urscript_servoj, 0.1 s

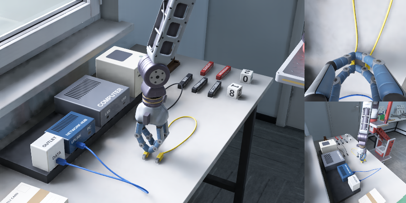R joints -45 64 98 0 18 -141, 596 391 768, 0 0 -100, -99 -11 0, 0, tips 18 -4 145, 18 5 146, -18 5 146, -18 -4 146. Torso joints 537. Base. Camera 6 1489 1661, 41 -76 -51, -87 -49 2
servoj([-0.7836, 1.1252, 1.7028, -0.0035, 0.3138, -2.4661])
rq_move(255)
set_thumb([0.018, -0.004, 0.145])
set_index([0.018, 0.005, 0.146])
set_middle([-0.018, 0.005, 0.146])
set_ring([-0.018, -0.004, 0.146])
set_torso([0.537])
set_base([0.000, 0.000, 0.0000])

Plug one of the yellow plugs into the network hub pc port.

servoj([-0.7836, 1.1274, 1.7014, -0.0036, 0.3132, -2.4660])
set_thumb([0.018, 0.028, 0.121])
set_index([0.018, -0.039, 0.106])
set_middle([-0.018, -0.040, 0.106])
set_ring([-0.018, 0.040, 0.107])
set_base([0.000, 0.000, 0.0001])
